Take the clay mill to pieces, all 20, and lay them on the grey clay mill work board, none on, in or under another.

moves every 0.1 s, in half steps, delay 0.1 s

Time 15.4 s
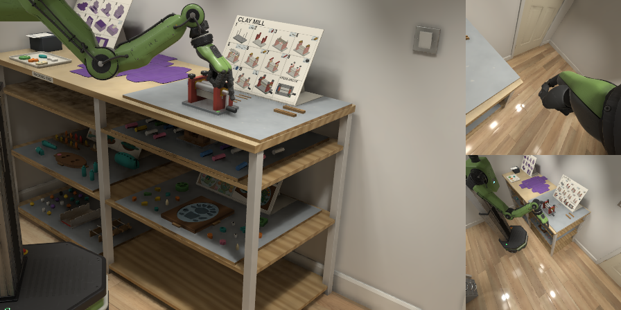C522 R490616667481598509589521460000t533578594i528606624m505540564r490537559e413597659

B500500574
B500500570
B500500566
B500500560
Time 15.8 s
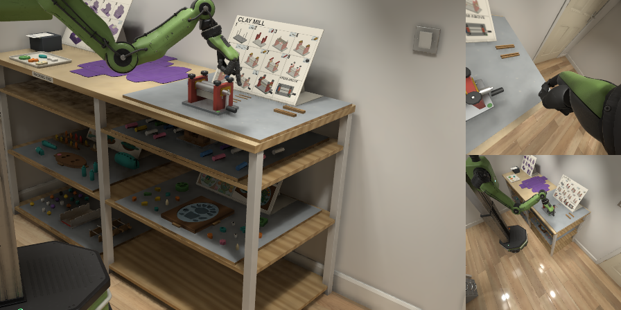C522 R495616703479598504596521481000t533578594i528606624m505540564r490537559e421597679

R500500500 B500500554
B500500547
B500500541
B500500534
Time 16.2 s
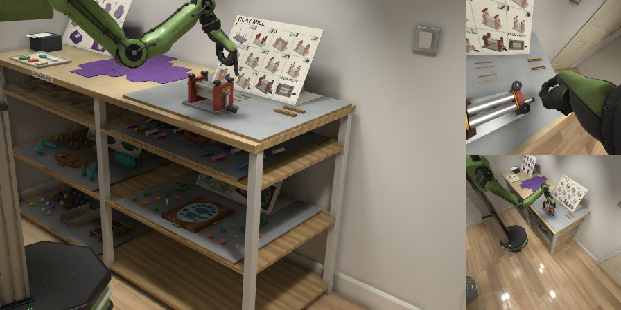C522 R493616730479598501598521496000t533578594i528606624m505540564r490537559e424597694

R500500498 B500500527
B500500519
B500500512
hold
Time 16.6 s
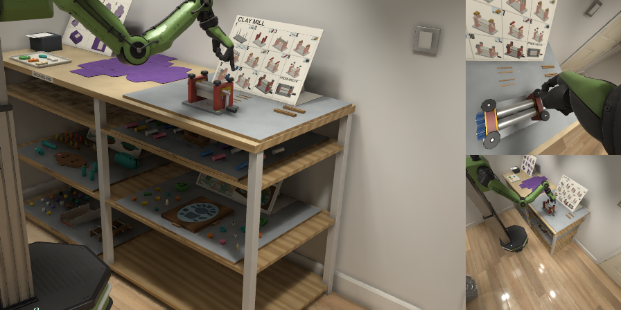C522 R491617744479598499598521504000t533578594i528606624m505540564r490537559e425597702

hold
hold
R510516494500504500500 B500500500
R519532487500508500500
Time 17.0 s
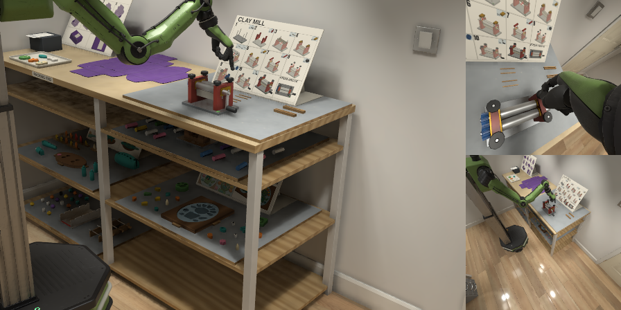C522 R490617745479598499598521505000t533578594i528606624m505540564r490537559e425597703

R517544487
R506544496
R488528509500494500500
R475510517500488500500i500503498
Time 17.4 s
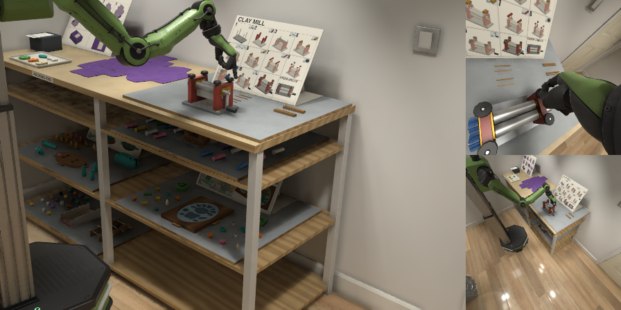C522 R493625743479598499598521502000t533578594i528606624m505540564r490537559e424598701

R465502514500488500500i500502498
R460500504i501501498
R462500492i500500498
R469500483500502502500
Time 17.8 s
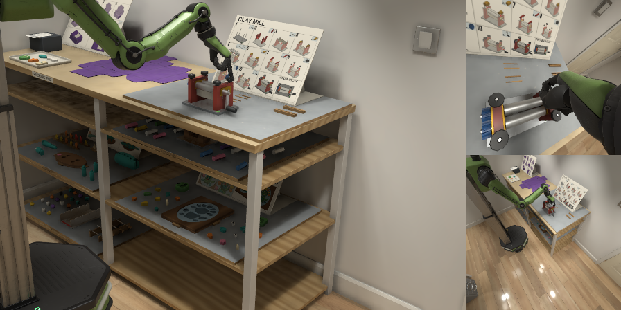C522 R488626746480598498598520509000t533578594i531612622m505540564r490537559e421601701

R479500479500508500500i497497499
R491500474500512500500i496497499
R501500470498514500500i496500498
R511500469498516502500i495503498
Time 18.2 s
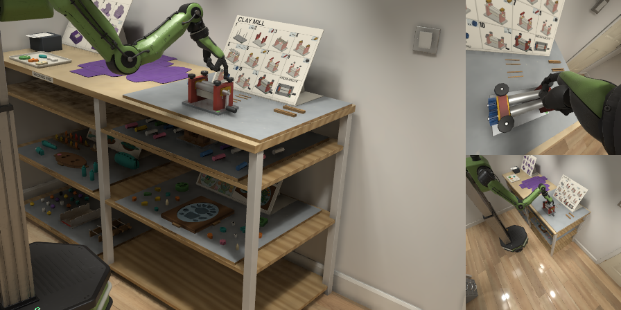C522 R483626744480598499598520506000t533578594i534608620m505540564r490537559e418604698

R523498479500514500500i496506498
R530498489500510500500i496505500
R530498503i498507499
R525498511500498500500i500500501
